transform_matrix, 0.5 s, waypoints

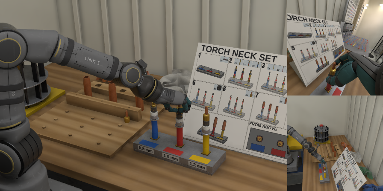R 450 -243 148, 53 13 -84, 24 -97 0, 16, tips 13 18 104, 18 60 105, 4 31 88. Base. Camera -610 -789 792, 76 47 -45, 51 -86 -5
matrix: 0.815 0.238 0.529 0.450 0.201 -0.971 0.127 -0.243 0.544 0.002 -0.839 0.148; gripper: 0.016; thumb: 0.013 0.018 0.104; index: 0.018 0.060 0.105; middle: 0.004 0.031 0.088
base: 0.000 0.000 0.000

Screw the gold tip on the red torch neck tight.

matrix: 0.814 0.238 0.530 0.450 0.201 -0.971 0.128 -0.243 0.545 0.002 -0.838 0.148; gripper: 0.000; thumb: 0.016 0.041 0.101; index: 0.018 0.045 0.102
